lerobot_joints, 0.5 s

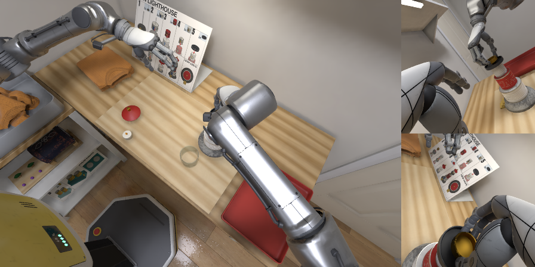R joints 66 60 -57 121 68 -65 34, 623 -125 1037, -1 -1 -100, 73 68 -1, 37, tips 14 24 134, 27 77 135, 7 78 134, -11 46 60. L joints 45 58 -30 107 107 -52 -32, 646 157 1047, 14 -45 -88, -26 84 -47, 99, tips 9 7 133, 26 -109 135, 7 -109 135, -11 -43 71. Torso joints 721. Base. Camera 324 -247 1537, 36 24 -90, 60 -80 3
{"right_j1.pos": 65.6, "right_j2.pos": 59.6, "right_j3.pos": -57.0, "right_j4.pos": 121.0, "right_j5.pos": 68.1, "right_j6.pos": -64.8, "right_j7.pos": 33.7, "right_grip.pos": 36, "right_thumb_x.pos": 14.3, "right_thumb_y.pos": 24.1, "right_thumb_z.pos": 133.7, "right_index_x.pos": 26.9, "right_index_y.pos": 77.1, "right_index_z.pos": 134.8, "right_middle_x.pos": 6.9, "right_middle_y.pos": 77.7, "right_middle_z.pos": 134.5, "right_ring_x.pos": -10.7, "right_ring_y.pos": 46.3, "right_ring_z.pos": 60.1, "left_j1.pos": 45.4, "left_j2.pos": 58.0, "left_j3.pos": -29.8, "left_j4.pos": 107.4, "left_j5.pos": 106.7, "left_j6.pos": -51.6, "left_j7.pos": -31.8, "left_grip.pos": 96, "left_thumb_x.pos": 9.3, "left_thumb_y.pos": 6.6, "left_thumb_z.pos": 133.4, "left_index_x.pos": 25.8, "left_index_y.pos": -108.9, "left_index_z.pos": 135.3, "left_middle_x.pos": 6.8, "left_middle_y.pos": -108.8, "left_middle_z.pos": 135.0, "left_ring_x.pos": -10.7, "left_ring_y.pos": -43.3, "left_ring_z.pos": 70.9, "t1.pos": 720.6, "forward.pos": 0.0, "left.pos": 0.0, "turn_left.pos": 0.0}

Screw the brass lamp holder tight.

{"right_j1.pos": 67.1, "right_j2.pos": 49.6, "right_j3.pos": -61.1, "right_j4.pos": 124.7, "right_j5.pos": 46.4, "right_j6.pos": -98.3, "right_j7.pos": 90.2, "right_grip.pos": 21, "right_thumb_x.pos": 16.2, "right_thumb_y.pos": 52.9, "right_thumb_z.pos": 125.1, "right_index_x.pos": 24.0, "right_index_y.pos": 62.2, "right_index_z.pos": 131.1, "right_middle_x.pos": 6.0, "right_middle_y.pos": 63.0, "right_middle_z.pos": 130.1, "right_ring_x.pos": -10.6, "right_ring_y.pos": 46.1, "right_ring_z.pos": 60.3, "left_j1.pos": 45.5, "left_j2.pos": 58.0, "left_j3.pos": -29.9, "left_j4.pos": 107.3, "left_j5.pos": 106.7, "left_j6.pos": -51.6, "left_j7.pos": -31.7, "left_grip.pos": 96, "left_thumb_x.pos": 9.1, "left_thumb_y.pos": 6.6, "left_thumb_z.pos": 133.4, "left_index_x.pos": 25.6, "left_index_y.pos": -108.4, "left_index_z.pos": 135.3, "left_middle_x.pos": 6.7, "left_middle_y.pos": -108.9, "left_middle_z.pos": 135.0, "left_ring_x.pos": -10.8, "left_ring_y.pos": -44.0, "left_ring_z.pos": 70.6, "t1.pos": 720.2, "forward.pos": 0.1, "left.pos": -0.1, "turn_left.pos": 0.0}
